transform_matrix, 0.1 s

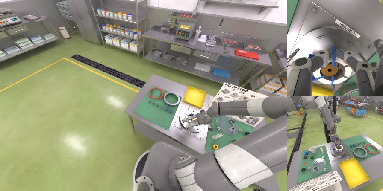R 475 -103 92, -3 8 -100, -41 91 9, 1, tips 0 -14 175, 30 95 176, 0 9 178, -30 103 172. Base. Camera 7 188 911, 55 25 -80, 41 -91 0
matrix: -0.912 -0.408 -0.034 0.475 -0.410 0.909 0.079 -0.103 -0.001 0.086 -0.996 0.092; gripper: 0.001; thumb: 0.000 -0.014 0.175; index: 0.030 0.095 0.176; middle: 0.000 0.009 0.178; ring: -0.030 0.103 0.172
base: 0.000 0.000 0.000

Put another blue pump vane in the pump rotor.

matrix: -0.913 -0.407 -0.033 0.475 -0.409 0.910 0.070 -0.104 0.002 0.077 -0.997 0.084; gripper: 0.000; thumb: 0.000 -0.006 0.172; index: 0.030 0.094 0.176; middle: 0.000 -0.004 0.172; ring: -0.030 0.094 0.176
